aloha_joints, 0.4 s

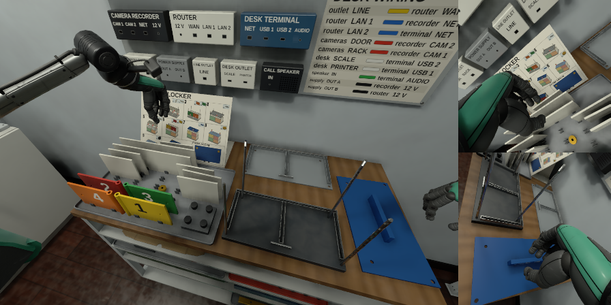R joints 47 81 -53 89 116 -62 -64, 448 -400 192, 0 0 -100, 50 87 0, 25, tips 15 27 124, 21 67 126, 4 67 125, -12 67 122, -27 70 109. L joints 61 74 -48 107 69 -72 28, 513 349 323, -1 0 -100, -100 3 1, 23, tips 15 -26 124, 21 -64 125, 4 -65 125, -12 -64 122, -28 -66 109. Torso joints 349. Base. Head 15 40. Camera 97 23 614, 72 20 -67, 27 -96 -1
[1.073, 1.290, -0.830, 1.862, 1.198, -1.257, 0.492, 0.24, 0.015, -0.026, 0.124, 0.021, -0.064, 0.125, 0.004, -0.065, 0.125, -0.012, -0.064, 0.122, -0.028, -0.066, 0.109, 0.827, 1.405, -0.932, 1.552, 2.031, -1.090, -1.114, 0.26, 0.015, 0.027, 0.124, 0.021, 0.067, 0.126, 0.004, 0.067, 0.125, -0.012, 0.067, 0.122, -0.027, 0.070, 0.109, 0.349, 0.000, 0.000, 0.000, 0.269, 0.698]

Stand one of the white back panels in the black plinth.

[0.928, 1.317, -0.870, 1.674, 1.233, -1.005, 0.304, 0.08, 0.015, -0.031, 0.124, 0.021, -0.061, 0.125, 0.004, -0.062, 0.125, -0.012, -0.063, 0.122, -0.028, -0.065, 0.109, 0.827, 1.405, -0.932, 1.552, 2.030, -1.091, -1.113, 0.25, 0.015, 0.027, 0.124, 0.021, 0.067, 0.126, 0.004, 0.067, 0.126, -0.012, 0.067, 0.122, -0.027, 0.070, 0.109, 0.349, 0.000, 0.000, 0.000, 0.268, 0.698]
